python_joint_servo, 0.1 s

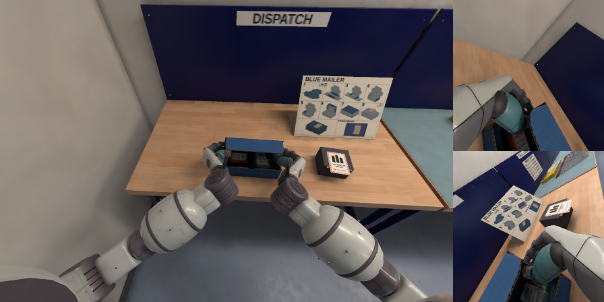R joints 12 37 -37 124 -27 -71 157, 605 -188 113, 85 40 -34, 34 -91 -22, 5, tips 22 47 152, 30 72 154, 6 72 155. L joints 20 24 -48 119 -32 -76 151, 621 33 120, 81 -47 -35, -42 -88 22, 6, tips 21 -47 152, 30 -73 155, 6 -73 154. Torso joints 568. Base. Camera 104 5 695, 65 3 -76, 5 -100 0
right.servo_j([0.202, 0.654, -0.651, 2.160, -0.473, -1.240, 2.732])
right.gripper.move(0.005)
right.move_thumb(0.022, 0.047, 0.152)
right.move_index(0.030, 0.072, 0.154)
right.move_middle(0.006, 0.072, 0.155)
left.servo_j([0.352, 0.418, -0.837, 2.068, -0.554, -1.335, 2.640])
left.gripper.move(0.006)
left.move_thumb(0.021, -0.047, 0.152)
left.move_index(0.030, -0.073, 0.155)
left.move_middle(0.006, -0.073, 0.154)
torso.move(0.568)
base.move(0.000, 0.000, 0.000)

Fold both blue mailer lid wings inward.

right.servo_j([0.202, 0.656, -0.652, 2.158, -0.466, -1.233, 2.732])
right.gripper.move(0.000)
right.move_thumb(0.022, 0.050, 0.151)
right.move_index(0.030, 0.070, 0.153)
right.move_middle(0.006, 0.070, 0.154)
left.servo_j([0.353, 0.418, -0.838, 2.067, -0.544, -1.329, 2.638])
left.gripper.move(0.000)
left.move_thumb(0.022, -0.052, 0.151)
left.move_index(0.030, -0.065, 0.153)
left.move_middle(0.006, -0.071, 0.153)
